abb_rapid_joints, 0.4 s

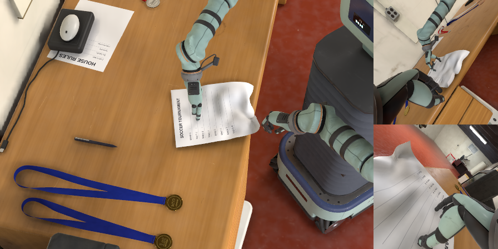R joints 40 48 -38 83 95 -62 -20, 533 -221 764, 1 1 -100, 52 85 1, 43, tips 12 -1 103, 13 72 105, 5 36 62. L joints 80 51 -91 122 47 -46 67, 409 9 855, 7 -10 -99, -52 84 -12, 4, tips 13 -31 104, 18 -48 105, 3 -48 105. Torso joints 230. Camera 953 576 2253, -21 -45 -87, -85 52 -6
T_ROB_R: MoveAbsJ [39.6,48.4,-37.7,83.5,95.3,-62.1,-20.0], vmax, fine, tool0;
T_ROB_R: g_MoveTo 43.2;
T_ROB_R: Set_thumb [12.5,-1.5,103.3];
T_ROB_R: Set_index [12.5,72.3,104.9];
T_ROB_R: Set_middle [5.3,36.3,61.9];
T_ROB_L: MoveAbsJ [80.2,50.7,-90.8,122.1,46.5,-45.9,67.3], vmax, fine, tool0;
T_ROB_L: g_MoveTo 4.0;
T_ROB_L: Set_thumb [12.5,-31.1,104.4];
T_ROB_L: Set_index [17.7,-47.7,105.1];
T_ROB_L: Set_middle [3.4,-47.8,105.0];
Set_torso [229.9];

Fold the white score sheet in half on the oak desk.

T_ROB_R: MoveAbsJ [31.4,54.7,-35.8,95.4,85.3,-56.0,-5.6], vmax, fine, tool0;
T_ROB_R: g_MoveTo 36.7;
T_ROB_R: Set_thumb [13.3,5.3,103.9];
T_ROB_R: Set_index [12.7,71.8,105.0];
T_ROB_R: Set_middle [5.2,36.3,62.0];
T_ROB_L: MoveAbsJ [81.2,50.4,-91.3,121.9,48.0,-46.0,67.2], vmax, fine, tool0;
T_ROB_L: g_MoveTo 4.1;
T_ROB_L: Set_thumb [12.6,-31.0,104.3];
T_ROB_L: Set_middle [3.3,-47.8,105.4];
